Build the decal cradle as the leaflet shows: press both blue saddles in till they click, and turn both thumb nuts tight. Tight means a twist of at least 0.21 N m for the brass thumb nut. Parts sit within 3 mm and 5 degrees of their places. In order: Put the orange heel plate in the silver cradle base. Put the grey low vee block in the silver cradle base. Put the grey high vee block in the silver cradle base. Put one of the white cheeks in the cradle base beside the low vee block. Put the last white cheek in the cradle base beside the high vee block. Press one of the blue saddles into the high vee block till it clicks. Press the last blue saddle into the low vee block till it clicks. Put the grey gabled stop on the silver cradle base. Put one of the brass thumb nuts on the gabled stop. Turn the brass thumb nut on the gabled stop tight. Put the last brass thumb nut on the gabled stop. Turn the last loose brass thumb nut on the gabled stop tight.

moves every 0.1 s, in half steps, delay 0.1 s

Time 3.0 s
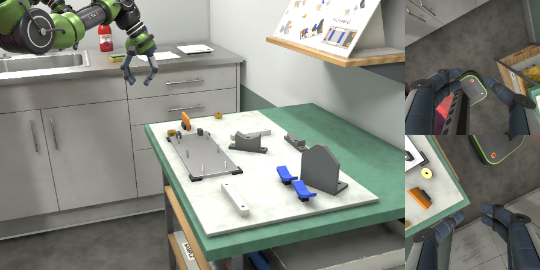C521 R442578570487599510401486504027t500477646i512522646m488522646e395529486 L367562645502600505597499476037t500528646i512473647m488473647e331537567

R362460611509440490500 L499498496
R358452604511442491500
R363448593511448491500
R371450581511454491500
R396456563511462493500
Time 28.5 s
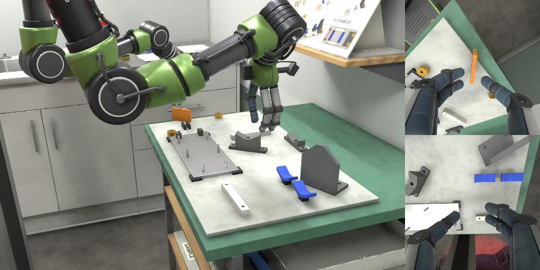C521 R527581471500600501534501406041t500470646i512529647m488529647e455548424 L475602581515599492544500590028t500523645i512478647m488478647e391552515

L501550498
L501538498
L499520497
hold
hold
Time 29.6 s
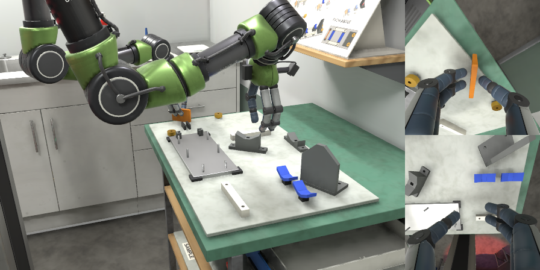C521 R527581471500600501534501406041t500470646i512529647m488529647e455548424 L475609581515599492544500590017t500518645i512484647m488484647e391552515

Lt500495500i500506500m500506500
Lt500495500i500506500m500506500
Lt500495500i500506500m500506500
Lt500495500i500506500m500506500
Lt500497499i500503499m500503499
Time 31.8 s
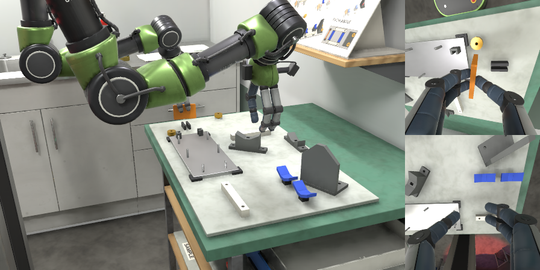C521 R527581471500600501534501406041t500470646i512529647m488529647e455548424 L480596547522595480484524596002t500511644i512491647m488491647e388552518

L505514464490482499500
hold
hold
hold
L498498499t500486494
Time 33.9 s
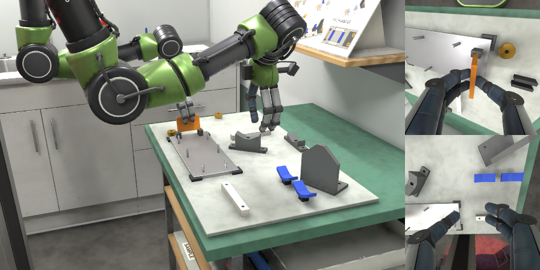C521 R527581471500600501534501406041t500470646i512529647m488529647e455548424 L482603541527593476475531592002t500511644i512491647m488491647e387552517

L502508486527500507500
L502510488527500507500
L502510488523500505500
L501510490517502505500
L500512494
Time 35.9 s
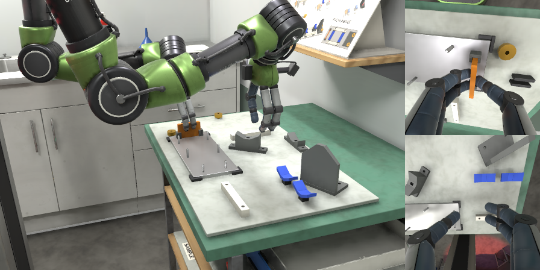C521 R527581471500600501534501406041t500470646i512529647m488529647e455548424 L483607539521598497474509596003t500511645i512491647m488491647e389552520

Lt500500499i500501500m500501500
L498496499t500501500i500498500m500498500
L498492499t500502500i500497500m500497500
L500476500t500503500i500496500m500496500
L504456499502504501500t500509500i500491500m500491500
L527436496502516501500t500515500i500485500m500484500
L554430488504530501500t500512501m500486500
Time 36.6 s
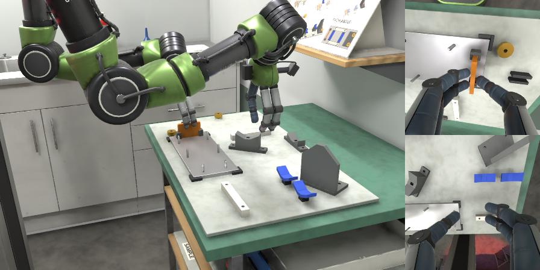C521 R527581471500600501534501406041t500470646i512529647m488529647e455548424 L483602539521598497475508596016t500518645i512485647m488485647e390552520

L589446478504550499500
L617472470506566500500
L629494465507576498500t500501500i500498500
L631500464508580496500
L632504462508582496500
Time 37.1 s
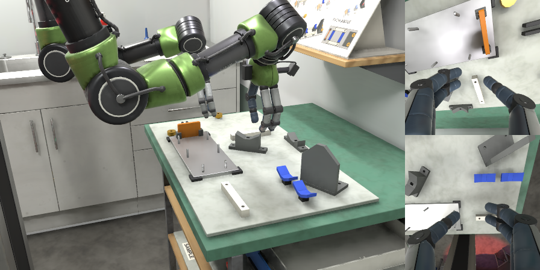C521 R527581471500600501534501406041t500470646i512529647m488529647e455548424 L502595534518598493511505599037t500528646i512474647m488473647e404552520

L634506461508582494500
L641508461506582494500
L642508462505580491500
L641508461503580490500
L636512462503580490500
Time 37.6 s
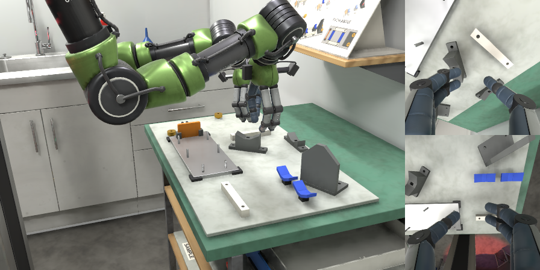C521 R527581471500600501534501406041t500470646i512529647m488529647e455548424 L535597525514598487571499571038t500528646i512473647m488473647e430546520

L627510463503578490500
L615510468501570490500
L583518478501550492500
L548526488500530494500
L518524495
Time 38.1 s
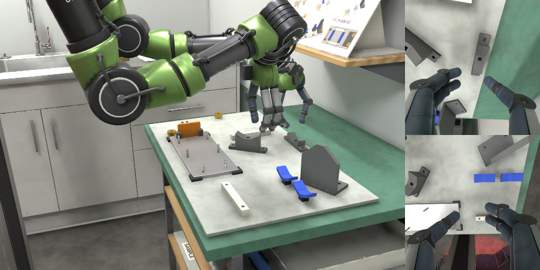C521 R527581471500600501534501406041t500470646i512529647m488529647e455548424 L559600518511598483596494528038t500528646i512473647m488473647e451535521

hold
hold
hold
hold
hold
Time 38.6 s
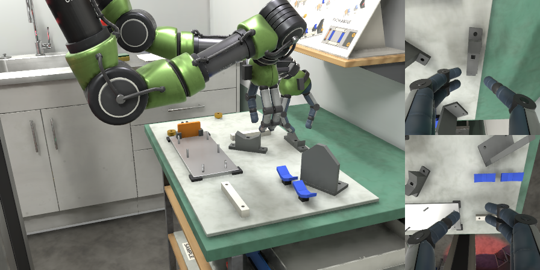C521 R527581471500600501534501406041t500470646i512529647m488529647e455548424 L561602518511598482597493524038t500528646i512473647m488473647e452535521

L500516500
L501532498
L501548498
L499552497
L496546499
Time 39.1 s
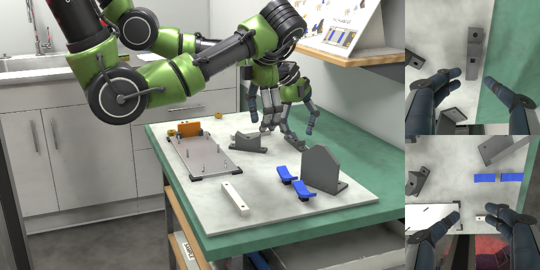C521 R527581471500600501534501406041t500470646i512529647m488529647e455548424 L561609517511598482597493524038t500528646i512473647m488473647e454533521

L498534499
L498520499
hold
hold
L496500501
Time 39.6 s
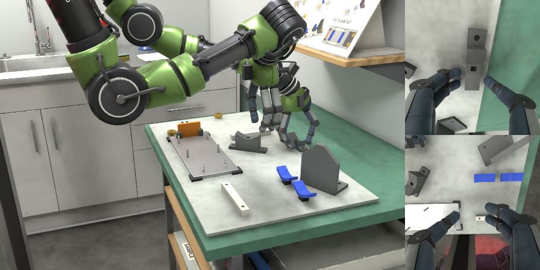C521 R527581471500600501534501406041t500470646i512529647m488529647e455548424 L562614517511598482597493524038t500528646i512473646m488473647e457531521

hold
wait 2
Lt500495500i500505500m500506500
hold
Lt500495500m500506500
Lt500495500i500505500m500506500
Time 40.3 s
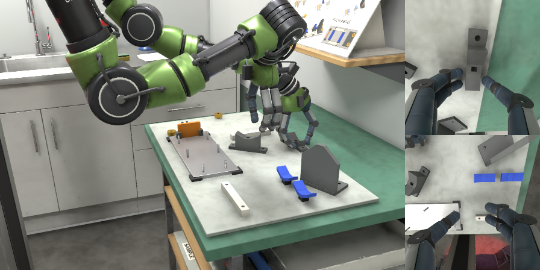C521 R527581471500600501534501406041t500470646i512529647m488529647e455548424 L561614517511598482597493524030t500524646i512477646m488477647e456531521

Lt500495500i500504500m500506500
Lt500495500i500504501m500506500
Lt500497500i500504501m500506500
Lt500500499i500505500m500501499
L498500499t500498499i500501500m500503499
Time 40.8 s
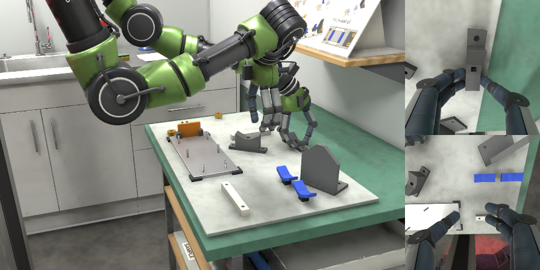C521 R527581471500600501534501406041t500470646i512529647m488529647e455548424 L561614517511598482597493524021t500520646i512481647m488482648e456531521

Lt500491497i500504498m500507497
Lt500485495i500508497m500511496
Lt500483493i500511496m500514495
L497486501498498499500t500484494
L496464501
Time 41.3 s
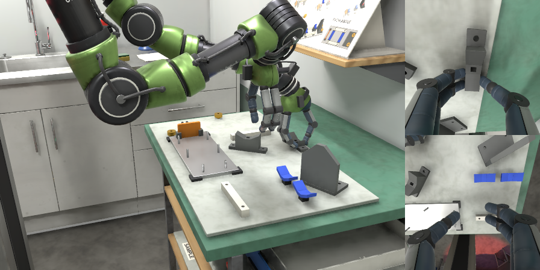C521 R527581471500600501534501406041t500470646i512529647m488529647e455548424 L561614517511598482597493525018t500518645i512482646m488483647e456531521

L482438503499488497500t500486495i500512496
L453422508501472498500
L416428513503450499500
L382448515503428499500
L362468517503412497500
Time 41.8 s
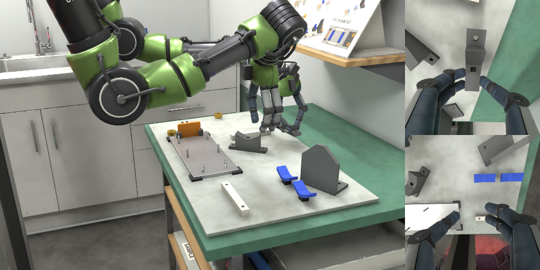C521 R527581471499600501534501406041t500470646i512529647m488529647e455548424 L553602519516598484590492543018t500518645i512482646m488483647e444540520

L352478522504404495500
L349484525506400496500
L347486527505400497500
L347490525504400499500
L348492523506400500500
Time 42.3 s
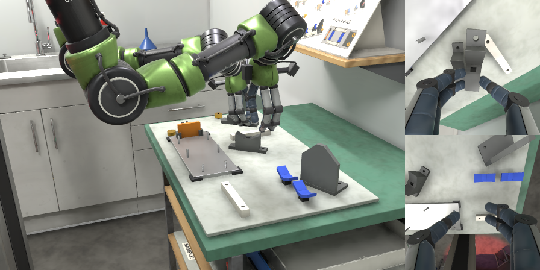C521 R527581471500600501534501406041t500470646i512529647m488529647e455548424 L518598524524597503534489594018t500518645i512482646m488483647e413551518

L355500521506404502500
L363510521506410502500
L393524518505430504500
L434540515503456503500
L472542510501478503500
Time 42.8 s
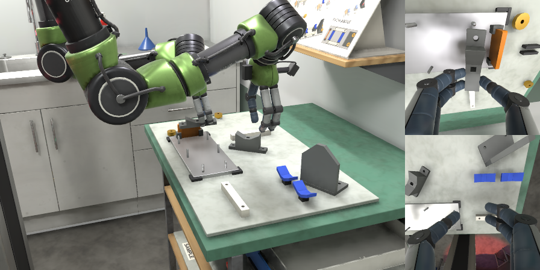C521 R527581471500600501534501406041t500470646i512529647m488529647e455548424 L493600529518597518479486597018t500518645i512482646m488483647e403552519

L490528505
hold
hold
hold
hold
L499500497499502504500
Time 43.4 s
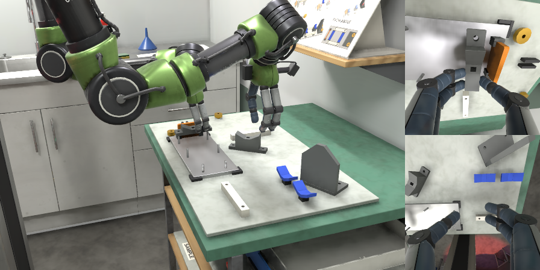C521 R527581471500600501534501406041t500470646i512529647m488529647e455548424 L491604530516597519473485595018t500518645i512482646m488483647e402552519

L499502497500502506500
L499502497
L496504499
L496506499
L496508499
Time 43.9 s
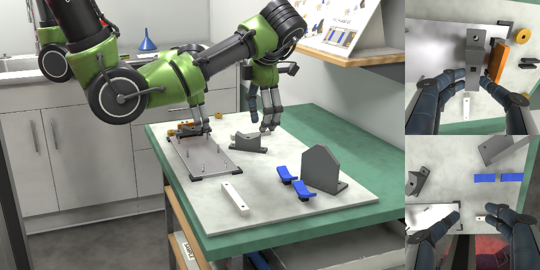C521 R527581471500600501534501406041t500470646i512529647m488529647e455548424 L491605530514597519474485595018t500518645i512482646m488483647e403552519

L498510499
L498512499
L498512499
L496510499
L496508499
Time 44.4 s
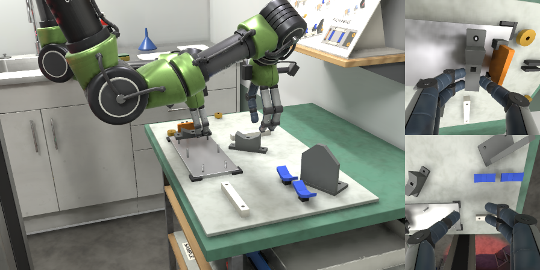C521 R527581471500600501534501406041t500470646i512529647m488529647e455548424 L491608529514597519474485595018t500518645i512482646m488483647e403552519

L496510499
L498512499
L498514499
L498496499
hold
